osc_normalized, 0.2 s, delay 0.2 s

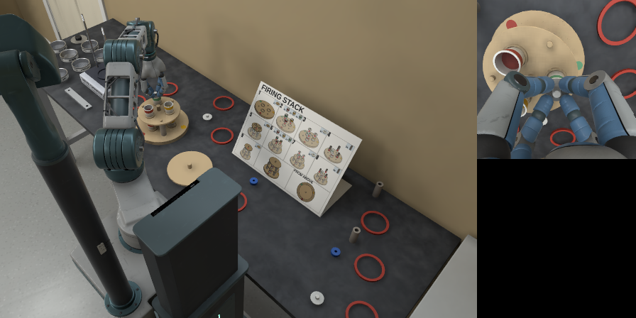R 564 -415 905, 0 0 -100, 26 -97 0, 18, tips 0 -17 158, 18 0 158, 0 20 158, -20 0 158. Base. Camera -548 265 1907, 47 -48 -74, -72 -70 0

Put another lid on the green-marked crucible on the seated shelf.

[0.000, 0.000, 0.000, 0.000, 0.000, 0.000, 0.48, 0.000, -0.092, 0.015, 0.110, 0.000, 0.023, 0.000, 0.104, 0.023, -0.104, 0.000, 0.023, 0.000, 0.000, 0.000]
